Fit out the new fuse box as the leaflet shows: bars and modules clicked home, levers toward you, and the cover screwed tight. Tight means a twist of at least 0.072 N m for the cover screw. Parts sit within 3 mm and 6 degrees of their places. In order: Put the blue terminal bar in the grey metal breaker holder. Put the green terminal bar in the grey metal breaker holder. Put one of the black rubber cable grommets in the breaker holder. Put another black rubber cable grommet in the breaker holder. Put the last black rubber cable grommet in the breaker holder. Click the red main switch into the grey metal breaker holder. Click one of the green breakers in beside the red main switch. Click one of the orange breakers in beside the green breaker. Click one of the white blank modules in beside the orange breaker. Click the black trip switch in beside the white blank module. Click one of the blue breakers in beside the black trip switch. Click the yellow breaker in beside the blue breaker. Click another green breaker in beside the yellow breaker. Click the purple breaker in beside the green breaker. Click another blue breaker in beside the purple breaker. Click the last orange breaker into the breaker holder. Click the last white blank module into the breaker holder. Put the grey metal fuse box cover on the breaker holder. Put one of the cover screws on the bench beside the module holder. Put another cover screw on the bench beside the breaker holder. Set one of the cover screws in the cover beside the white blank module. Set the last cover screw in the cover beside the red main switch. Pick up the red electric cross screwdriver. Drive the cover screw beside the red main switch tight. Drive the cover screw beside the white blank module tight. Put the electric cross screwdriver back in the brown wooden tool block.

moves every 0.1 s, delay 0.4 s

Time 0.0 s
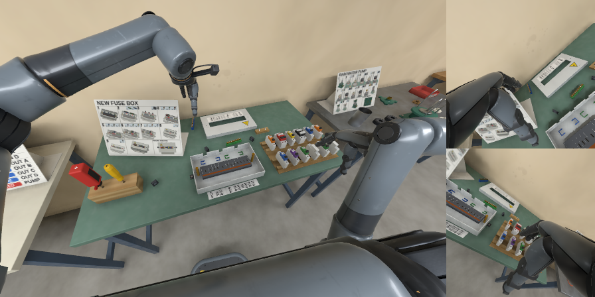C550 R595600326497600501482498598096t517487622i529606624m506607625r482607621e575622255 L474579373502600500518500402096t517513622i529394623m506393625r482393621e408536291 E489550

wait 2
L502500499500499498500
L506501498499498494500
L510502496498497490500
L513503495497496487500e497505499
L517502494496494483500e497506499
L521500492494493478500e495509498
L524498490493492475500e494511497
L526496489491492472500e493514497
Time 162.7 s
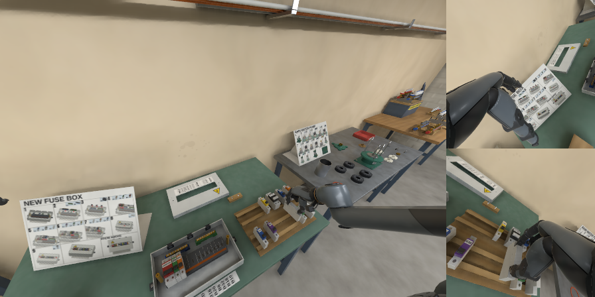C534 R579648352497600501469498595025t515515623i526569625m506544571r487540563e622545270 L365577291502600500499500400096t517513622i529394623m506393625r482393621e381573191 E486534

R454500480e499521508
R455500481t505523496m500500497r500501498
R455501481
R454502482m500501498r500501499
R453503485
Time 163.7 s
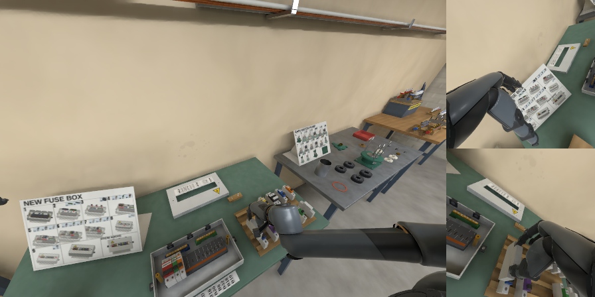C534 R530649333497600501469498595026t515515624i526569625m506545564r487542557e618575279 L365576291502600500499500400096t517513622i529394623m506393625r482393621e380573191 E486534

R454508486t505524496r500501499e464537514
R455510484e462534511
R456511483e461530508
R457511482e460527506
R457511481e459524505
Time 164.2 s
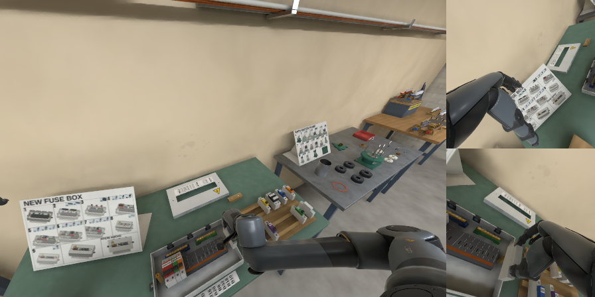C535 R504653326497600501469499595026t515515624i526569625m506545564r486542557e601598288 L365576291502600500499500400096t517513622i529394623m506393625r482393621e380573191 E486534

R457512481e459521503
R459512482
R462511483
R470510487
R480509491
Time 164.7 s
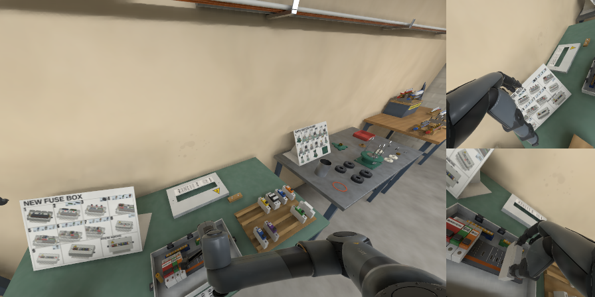C535 R481659316498600501469499595026t516515624i526569625m506545564r486543556e579612291 L365576291502600500499500400096t517513622i529394623m506393625r482393621e380573191 E486534

R489507494
R495505497t506523496
hold
hold
hold
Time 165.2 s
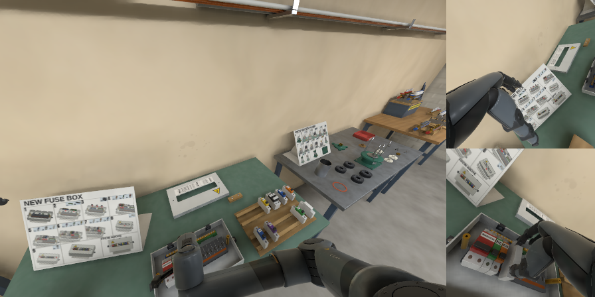C534 R467665310498600501469498595026t516515624i526569625m506545564r486543556e565617289 L365577291502600500499500400096t517513622i529394623m506393625r482393621e381573191 E486534

hold
R499500501
R498500501
R498501502t503524496
R498501502501499499500
R498502501
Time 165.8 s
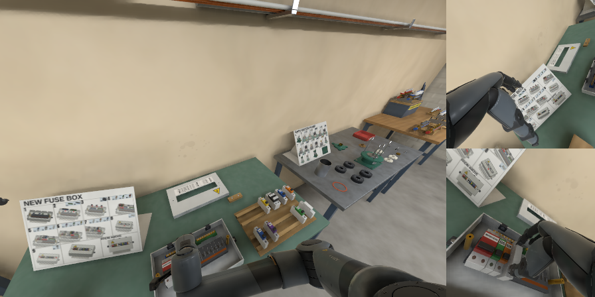C535 R466665310497600501469498595026t518514624i526569625m506545564r486543556e564618289 L365577291502600500499500400096t517513622i529394623m506393625r482393621e381573191 E486534

R499503500e498498503
R500504500
R500503500
R500503500
R500503500
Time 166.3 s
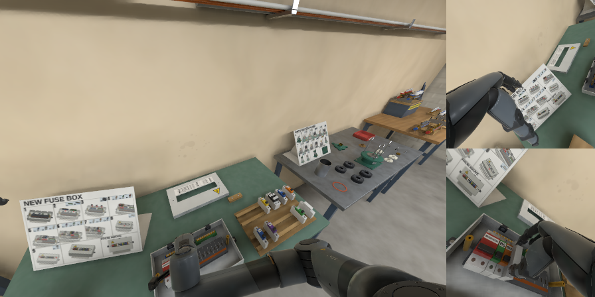C535 R465666310498600502468498595026t517515624i526569625m506545564r486543556e563617290 L365577291502600500499500400096t517513622i529394623m506393625r482393621e381573191 E486534

hold
hold
R501500500
R501498500
R501497501
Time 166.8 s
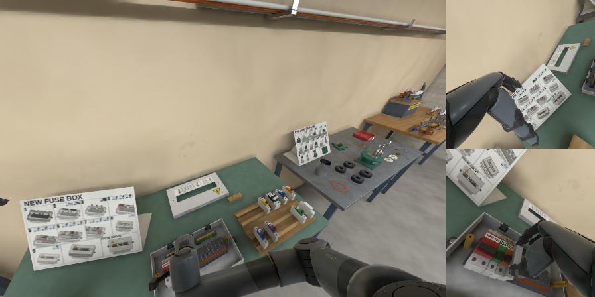C534 R465667311498600502468498595026t517515624i526569625m506545564r486543556e563617290 L365577291502600500499500400096t517513622i529394623m506393625r482393621e380573192 E486534

hold
R500498500
hold
hold
hold
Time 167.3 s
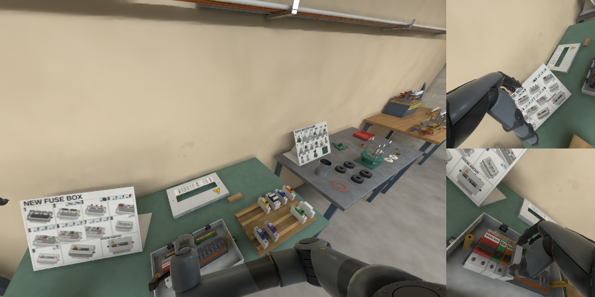C535 R465666310498600502468498595026t517515624i526569625m506545564r486543556e563617290 L365577291502600500499500400096t517513622i529394623m506393625r482393621e381573191 E486534

R500501500
R501502500
R501503500
R500503500
R500503499
R500504500
hold
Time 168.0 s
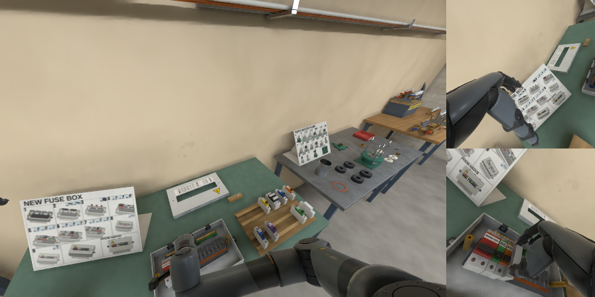C535 R465667310498600502468498595026t517515624i526569625m506545564r486543556e563617290 L365577291502600500499500400096t517513622i529394623m506393625r482393621e381573191 E486534

hold
hold
Rt503523495
hold
R500503501
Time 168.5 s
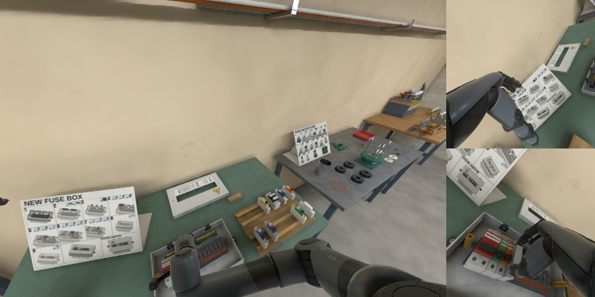C534 R465668311498600501468498595026t517515624i526569625m506545564r486543556e563618290 L365577291502600500499500400096t517513622i529394623m506393625r482393621e380573191 E486534

hold
hold
R500502501
hold
hold
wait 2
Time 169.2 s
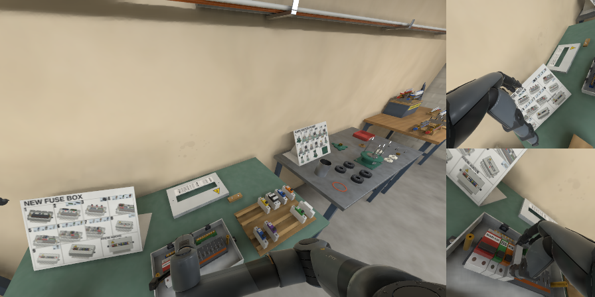C534 R465668311498600501468498595026t516515623i526569625m506545564r486543556e563618290 L365577291502600500499500400096t517513622i529394623m506393625r482393621e380573191 E486534

R501503500
hold
R501503500
R501504500
R501505500
R501505500
R501505500
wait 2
R501505500500501499500
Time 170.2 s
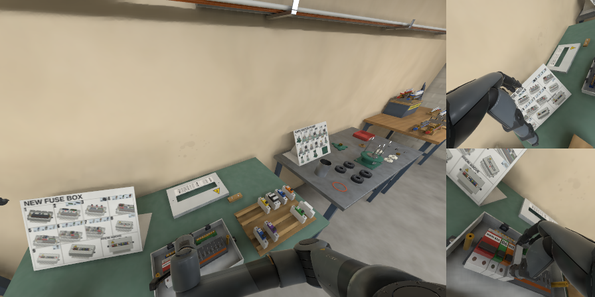C534 R465668311498600502468498595026t516515623i526569625m506545564r486543556e563618290 L365577291502600500499500400096t517513622i529394623m506393625r482393621e380573192 E486534

R501506500
R501508500500501500500
R502508500500501500500
R502509500
R502510500
R502511500
R502512500
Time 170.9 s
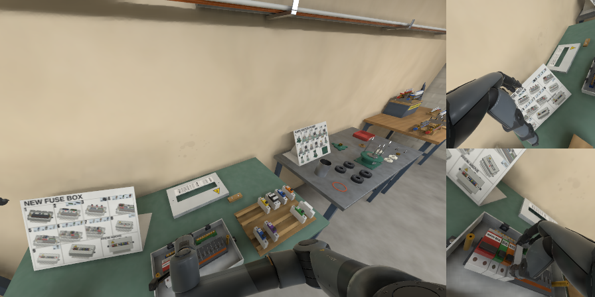C534 R465669311497600502469497595026t516515623i526569625m506545564r486543556e562618289 L365577291502600500499500400096t517513622i529394623m506393625r482393621e380573192 E486534

R502510500
R502510500
hold
Rt502523496
hold
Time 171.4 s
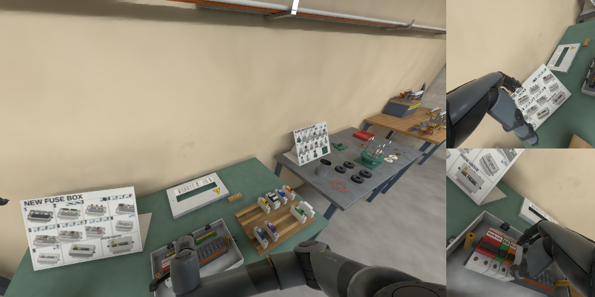C534 R464670311497600502469497595026t516514623i525569625m506545564r486543556e562618289 L365577291502600500499500400096t517513622i529394623m506393625r482393621e380573192 E486534

hold
R502508500t502519498i498483495m500500499
R502507500t502515498i499486496
R502505500t502513499i499488497
R502503500499500499500t502511499i499490497
R502501500t502510499i499491498
R502500500
R502498500t501509500i499492499m500500501r500500501
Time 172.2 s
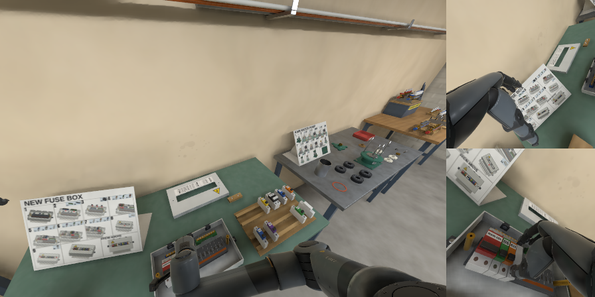C534 R465670311497600502470497595026t515514623i525569625m506545563r486543556e562618289 L365577291502600500499500400096t517513622i529394623m506393625r482393621e380573192 E486534

R501497500t501508500
R501496500m500500502r500499502
R500495500t501507499i499492498
hold
Rm500500501
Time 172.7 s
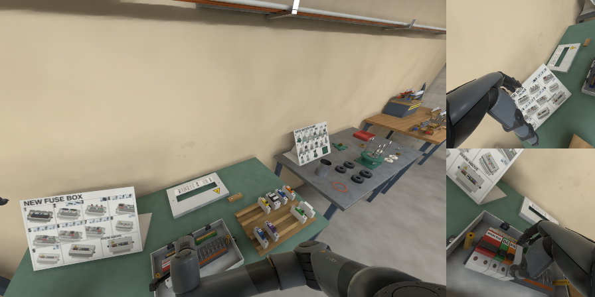C535 R465669310498600501470498595027t516514623i526570625m506545563r486543556e563618288 L365577291502600500499500400096t517513622i529394623m506393625r482393621e381573191 E486534

Rr500500501
Rm500500501
Rt501504500i500496499
Rt500501500i500499500
R501498500t500499500i500502500m500500499r500500499e500498504
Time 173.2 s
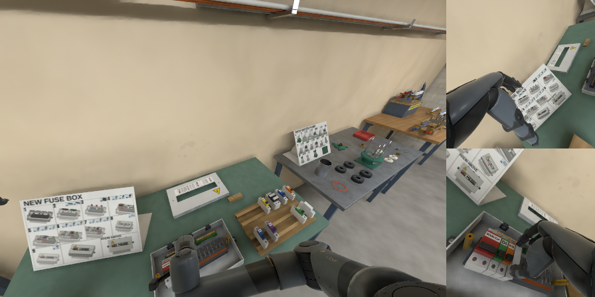C535 R465668310498600501470498595025t516515623i525569625m506545565r487542558e563618288 L365577291502600500499500400096t517513622i529394623m506393625r482393621e381573191 E486534

R501493500t500498500i500503500
R502488501t500497500i500504500
R508483505t500494500i501509500m500499503r500499502
R517481511500499500500t500492500i501512500m500500506r500499505
R528486519t501496500m500500506r500498506
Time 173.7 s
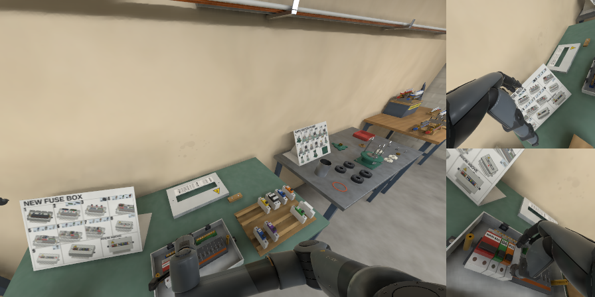C535 R465667310498600501470498595024t516515623i525568625m506545566r487542558e563618290 L365577291502600500499500400096t517513622i529394623m506393625r482393621e381573191 E486534

R536493524t501500500m500500506r500499505e537485504
R540498527r500500504e540482503
R542500528m500500503e540481500
R542501528r500500502e538480498
R541499528m500500501e536478496
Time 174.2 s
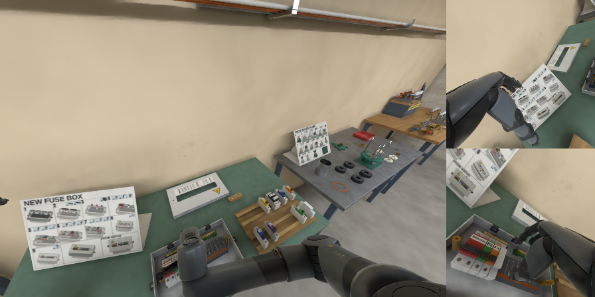C534 R474659316498600501469498595038t516508623i527581625m506544571r487540563e574613292 L365577291502600500499500400096t517513622i529394623m506393625r482393621e381573191 E486534

R541499528500500500500e534477495
R541499527e531476495
R542500527e529475495
R542501527
R541500527
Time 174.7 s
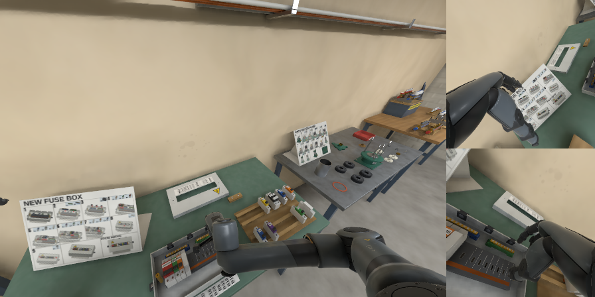C535 R496659331498600501469498595036t517510623i527582625m506544575r487540567e594602291 L365577291502600500499500400096t517513622i529394623m506393625r482393621e381573191 E486534

R540499526
R540500526
R540500527
R541500528e512476498
R541500527
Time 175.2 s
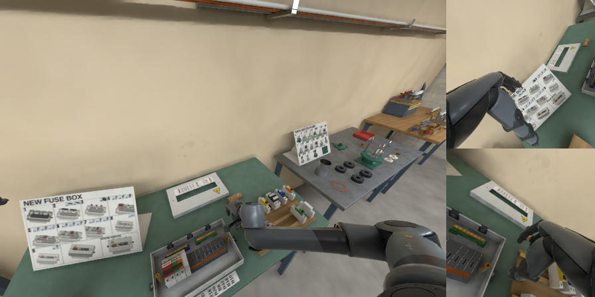C535 R518659346498600501469498595036t517510623i527582625m506544575r487540567e607589287 L365576291502600500499500400096t517513622i529394623m506393625r482393621e380573191 E486534

R541500528
R541500527
R541500527
R541500527500500500500
R540500527
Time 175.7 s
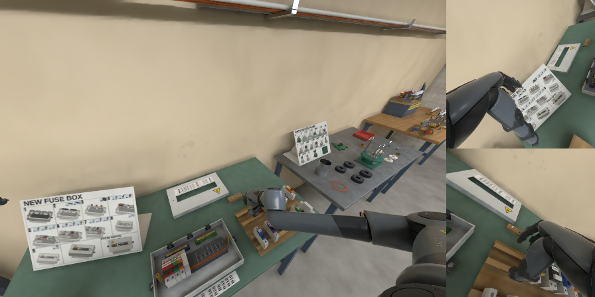C535 R540659360498600501469498595036t517510623i527582625m506544575r487540567e613577286 L365576291502600500499500400096t517513622i529394623m506393625r482393621e380573191 E486534

R539502526
R534506523
R528510519
R519513513
R510515507
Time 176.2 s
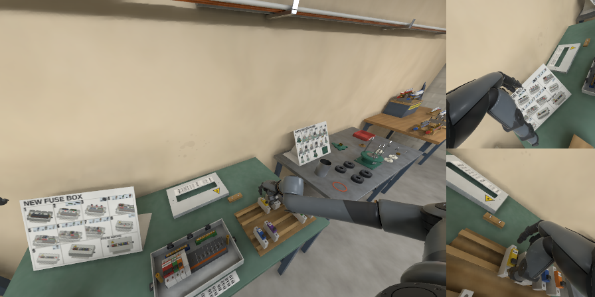C534 R562659375497600501468498595036t517510623i527582625m506544575r487540567e614571287 L365576291502600500499500400096t517513622i529394623m506393625r482393621e380573191 E486534

R504515503
R501514500
R500511499
R500508500
R499505500
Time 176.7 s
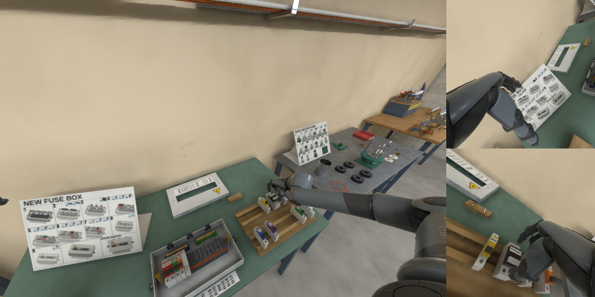C535 R572666383497600501468498595036t517510623i527582625m506544575r487540567e611574290 L365576291502600500499500400096t517513622i529394623m506393625r482393621e380573191 E486534

hold
hold
Rt500503500i500497500
Rt500505500i499495500
hold
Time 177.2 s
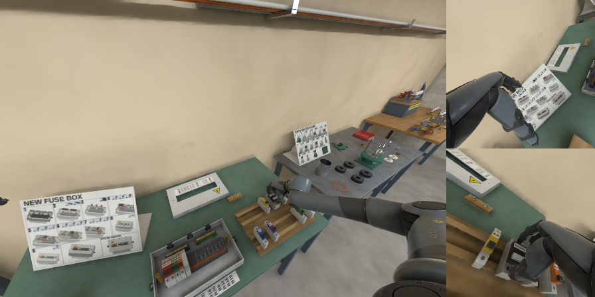C534 R572670383497600501469498595036t517510623i527581625m506544575r487540567e610577290 L365576291502600500499500400096t517513622i529394623m506393625r482393621e380573191 E486534

Rt500504500i499495500
Rt500504500i499495500
hold
Rt500504500i500496500
Rt500504500i500501500
R501501500i500496500
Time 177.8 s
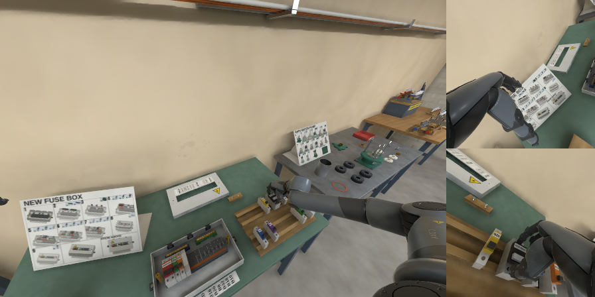C534 R572670383497600501469498595029t517514623i526577625m506544575r487540567e611577290 L365576291502600500499500400096t517513622i529394623m506393625r482393621e381573191 E486534

Rt501513498i499486497m500500497r500500497
Rt502522496i498476494
Rt502525494i498475492m500500497r500500497
Rt503527493i498474492m500500497r500500497
Rm500500497r500500497
Rm500500497r500500497
Rm500500497r500500497
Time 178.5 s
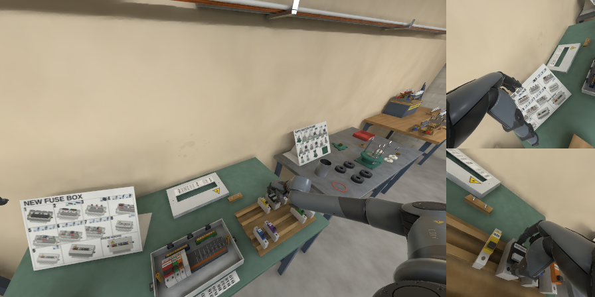C534 R572670383497600501469498595024t516518623i526573625m506544572r487540564e611577290 L365576291502600500499500400096t517513622i529394623m506393625r482393621e381573191 E486534

R500500500
R501495500m500500497r500501497
R501487500e503487501
R500473501t506526494m500500497
R499462499m500501498r500501499
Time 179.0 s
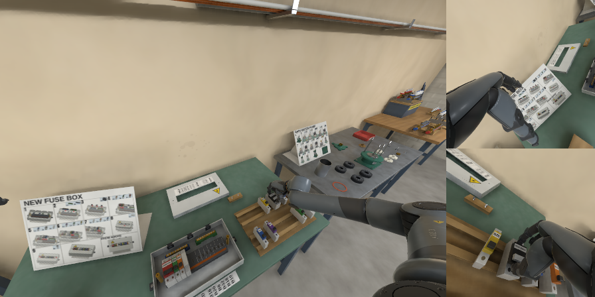C534 R572670383497600501469498595023t515519623i526573625m506544568r487540560e611577290 L365576291502600500499500400096t517513622i529394623m506393625r482393621e381573191 E486534

R497455497
R494456494
R481470488
R469487480
R461498475
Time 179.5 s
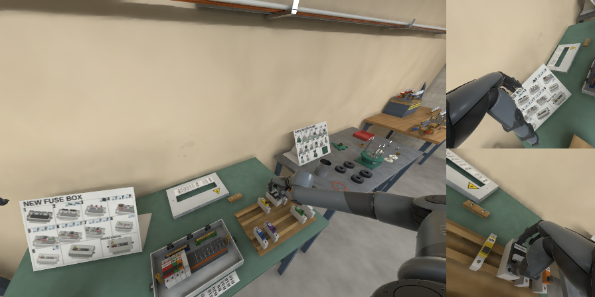C535 R573658382498600501469498595023t515519623i526573625m506545564r487542557e614566288 L365577291502600500499500400096t517513622i529394623m506393625r482393621e380573191 E486534

R458500473
R457501472
R458502471e497511503
R458503470t507526493r500501499
R458503470
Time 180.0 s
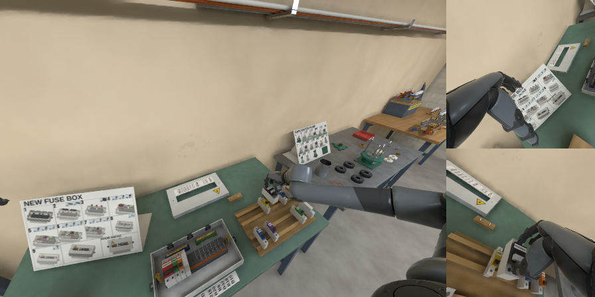C535 R559648373498600501469498595024t515519623i526573625m506545564r487542557e616564285 L365577291502600500499500400096t517513622i529394623m506393625r482393621e380573191 E486534

R459504471
R460503472
R459504470
R458504469e485526509
R458504469e482526510
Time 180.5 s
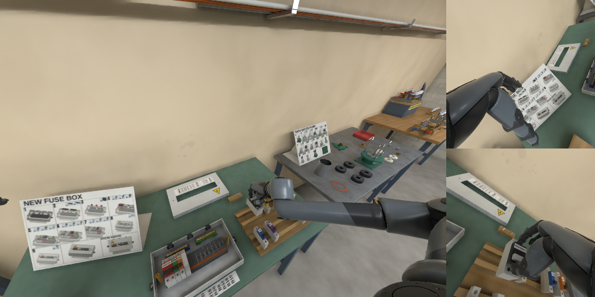C535 R536649357498600501469498595024t517519623i526573625m506545564r486543556e613573287 L365576291502600500499500400096t517513622i529394623m506393625r482393621e380573191 E486534

R458503469e479528509
R459505470e476530507
R461508471e473530507
R461510471e470529506
R460511471e467529504
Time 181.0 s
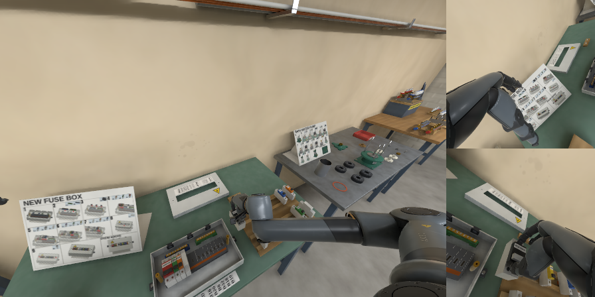C535 R514651341498600501469498595024t517519623i526573625m506545564r486543556e605587291 L365576291502600500499500400096t517513622i529394623m506393625r482393621e380573191 E486534

R460511471e466528503
R461512471e465525501
R462511474e464523500
R464510477e465519499
R471510483e471515499
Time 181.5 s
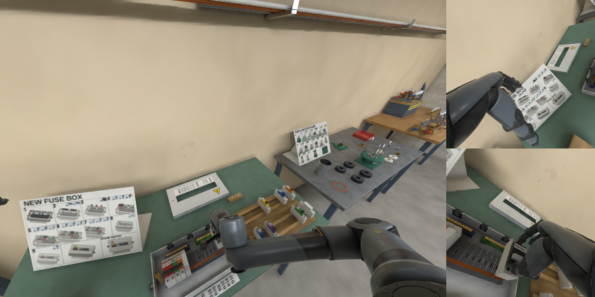C535 R493657326498600501469498595024t517519623i526573625m506545564r486543556e588603294 L365577291502600500499500400096t517513622i529394623m506393625r482393621e380573191 E486534

R480509489e479509498
R489507494e488506498
R494505497e494503499
Re497501499
Rt504526493
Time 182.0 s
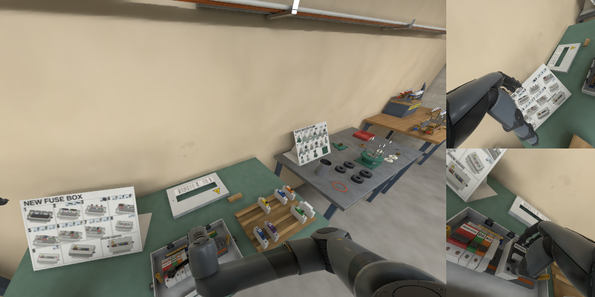C535 R475663314498600501469498595024t517519623i526573625m506545564r486543556e572612294 L365577291502600500499500400096t517513622i529394623m506393625r482393621e381573191 E486534

hold
hold
R499500499500501500500
R498501498501501500500
R498502498
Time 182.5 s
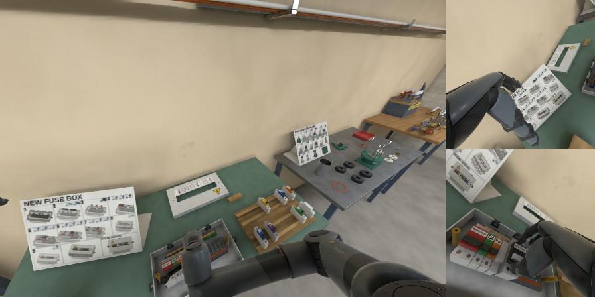C535 R472665313498600501469498595024t517519623i526573625m506545564r486543556e570613293 L365577291502600500499500400096t517513622i529394623m506393625r482393621e380573191 E486534

R499502498501500500500
R499503499
R500503499
R500503500
R500503500
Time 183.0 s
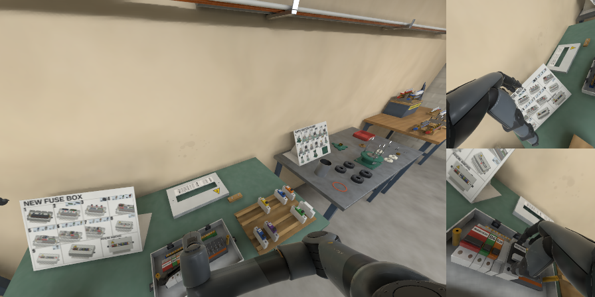C535 R471666312498600502469497595024t516519623i526573625m506545564r486543556e569614292 L365577291502600500499500400096t517513622i529394623m506393625r482393621e381573191 E486534

R500503500
R500502499
hold
hold
R501501500
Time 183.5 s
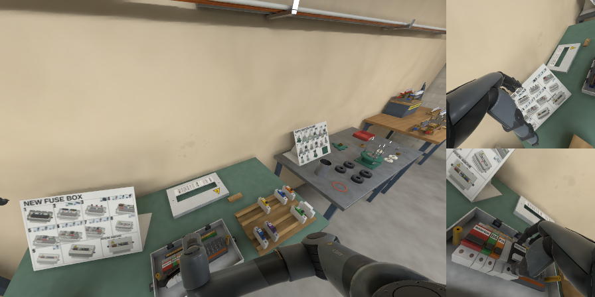C535 R471668312498600502469497595024t516519623i526573625m506545564r486543556e569615292 L365577291502600500499500400096t517513622i529394623m506393625r482393621e381573191 E486534

R501503500
R501504500
R500503500
R500503500
R501504500
